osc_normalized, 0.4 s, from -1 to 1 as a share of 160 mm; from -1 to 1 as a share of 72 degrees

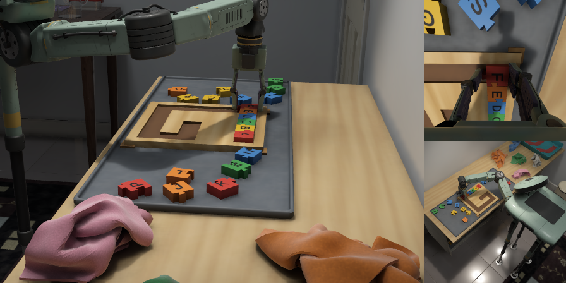R 735 157 42, 0 0 -100, 100 2 0, 51. Base. Camera 826 -1457 517, -11 93 -34, 99 12 1

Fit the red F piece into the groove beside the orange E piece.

[0.000, 0.000, 0.000, 0.000, 0.000, 0.000, -0.06, 0.000, 0.000, 0.000]
